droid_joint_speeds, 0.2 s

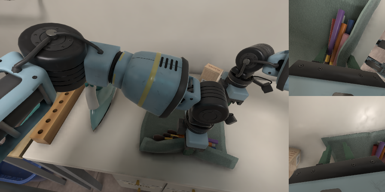R joints 127 37 -113 84 -74 72 -47, 567 -219 852, -7 10 -99, -100 0 7, 37. L joints 124 -4 -106 91 95 -74 4, 407 -95 838, 0 0 -100, -100 0 0, 56. Torso joints 381. Base. Head 9 49. Camera 201 12 1281, 65 10 -75, 15 -99 0

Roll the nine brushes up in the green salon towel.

[-0.02, 0.21, 0.14, 0.00, 0.35, 0.17, -0.24, 0.67, 0.00, 0.00, 0.00, 0.00, 0.00, 0.00, 0.00, 0.50, 0.000, 0.000, 0.000, 0.00, 0.00, 0.00]
